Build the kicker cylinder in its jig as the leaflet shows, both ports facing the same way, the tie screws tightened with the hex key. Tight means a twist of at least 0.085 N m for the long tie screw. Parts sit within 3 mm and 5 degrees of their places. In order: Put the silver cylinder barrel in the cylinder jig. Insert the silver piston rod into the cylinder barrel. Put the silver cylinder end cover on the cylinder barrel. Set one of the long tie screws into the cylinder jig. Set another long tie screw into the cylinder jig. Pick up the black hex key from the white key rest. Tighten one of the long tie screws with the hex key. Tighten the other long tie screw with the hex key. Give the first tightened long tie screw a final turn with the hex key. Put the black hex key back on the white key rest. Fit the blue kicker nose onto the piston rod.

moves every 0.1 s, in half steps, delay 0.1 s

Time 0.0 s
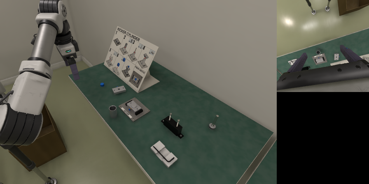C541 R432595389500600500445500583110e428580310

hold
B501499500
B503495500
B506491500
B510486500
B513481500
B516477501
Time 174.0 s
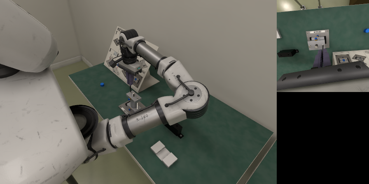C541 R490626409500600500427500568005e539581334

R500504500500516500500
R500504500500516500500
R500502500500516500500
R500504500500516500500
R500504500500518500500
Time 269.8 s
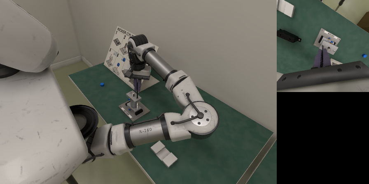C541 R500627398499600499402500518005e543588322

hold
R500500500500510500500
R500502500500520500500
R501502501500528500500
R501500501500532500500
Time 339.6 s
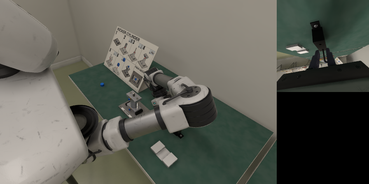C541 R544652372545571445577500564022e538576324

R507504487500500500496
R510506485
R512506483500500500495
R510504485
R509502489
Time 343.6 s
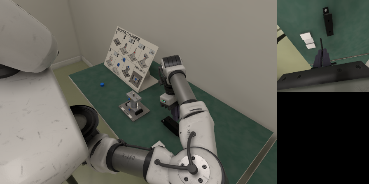C541 R540630356518596480577499563005e529579278

R485500478525500520500
R485504478525500520500
R485512478525500520500e470548443
R483518480525500523500e467548446
R482522478525500523500
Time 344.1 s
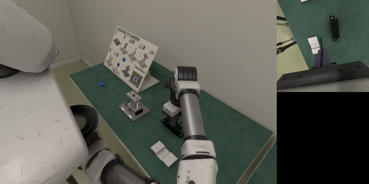C541 R536631350499600504577499563005e523593261

R484524477525500520500
R485526476525500520500
R485526478525500520500
R485526478525500520500
R484524477524500522500
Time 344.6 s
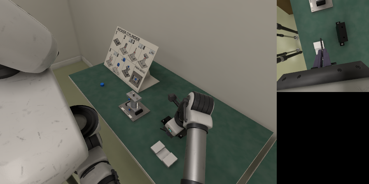C541 R532638344479594527578499563005e513613249

R484524477524500522500
R485522478525500520500
R485524478525500520500
R486528480522500520500
R490538484517500514500
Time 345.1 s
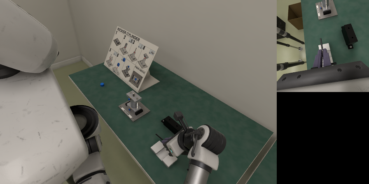C541 R527644338462579548578499563005e501634242

R493546487511500509500
R496550493
R500548497
R500540500
R500530500
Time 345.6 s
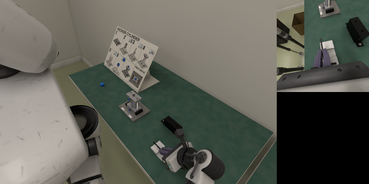C541 R526656335456571555578499563005e492647243

R500520500
R500512500
R501506499
hold
hold
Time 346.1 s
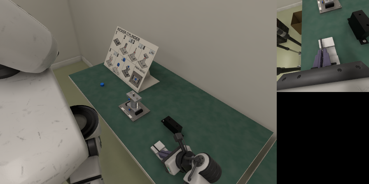C541 R526662335456571555578499563005e491650243

hold
R500502500
R500504500
R500506500
R500506500
R499506501
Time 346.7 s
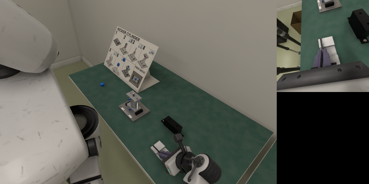C541 R526663335456571555578499563005e491650243

R499504501
R500504500
hold
R500502500
R500502500
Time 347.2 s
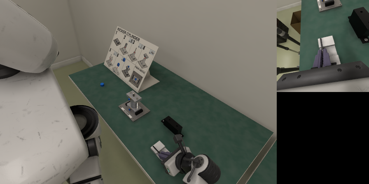C541 R526664335456571555578499563005e490651243

hold
R501502499
hold
R500502500
hold
R500500500
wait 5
R500500500500500500514
R500500500500500500507
hold
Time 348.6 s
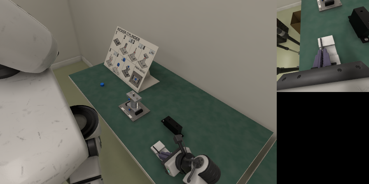C541 R526664335456571555578499563005e490651243

hold
hold
hold
R500500500500500500508
hold
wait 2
